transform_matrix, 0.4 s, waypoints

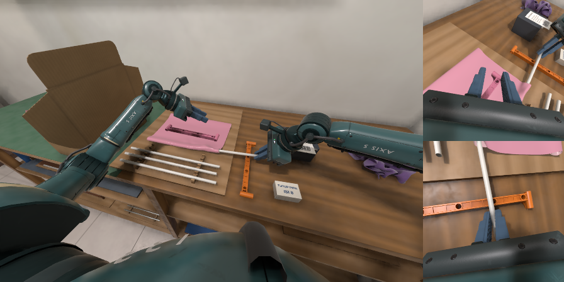R 492 -54 42, 24 45 -86, 96 4 28, 9. L 581 180 115, 36 -74 -57, -90 -43 0, 30. Base. Head 15 42. Camera 110 22 428, 72 19 -67, 26 -97 0
right matrix: -0.160 0.958 0.238 0.492 0.892 0.036 0.452 -0.054 0.424 0.285 -0.860 0.042; gripper: 0.009
left matrix: 0.249 -0.901 0.357 0.581 -0.509 -0.435 -0.743 0.180 0.824 0.003 -0.567 0.115; gripper: 0.030
base: 0.000 0.000 0.000
head: 0.262 0.732

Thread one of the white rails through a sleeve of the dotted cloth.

right matrix: -0.141 0.969 0.205 0.490 0.877 0.026 0.480 0.004 0.460 0.248 -0.853 0.034; gripper: 0.000
left matrix: 0.248 -0.900 0.357 0.581 -0.509 -0.435 -0.743 0.180 0.824 0.003 -0.566 0.115
head: 0.262 0.731
